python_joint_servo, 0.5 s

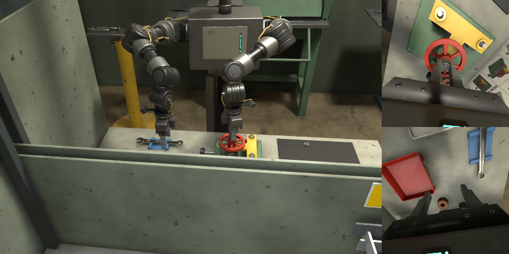R joints 109 18 -126 74 -66 26 59, 628 -240 149, 0 0 -100, -100 6 0, 72. L joints 110 -5 -124 70 -62 30 91, 594 33 148, 0 0 -100, 97 24 0, 18. Torso joints 730. Camera 1691 -22 1019, -80 -8 -60, -7 100 -4
right.servo_j([1.911, 0.320, -2.207, 1.294, -1.144, 0.448, 1.031])
right.gripper.move(0.072)
left.servo_j([1.911, -0.082, -2.170, 1.229, -1.078, 0.524, 1.581])
left.gripper.move(0.018)
torso.move(0.730)

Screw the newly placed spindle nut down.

right.servo_j([1.910, 0.323, -2.206, 1.299, -1.143, 0.444, 1.034])
left.servo_j([1.949, -0.100, -2.251, 1.261, -0.980, 0.565, 0.465])
left.gripper.move(0.000)
torso.move(0.731)
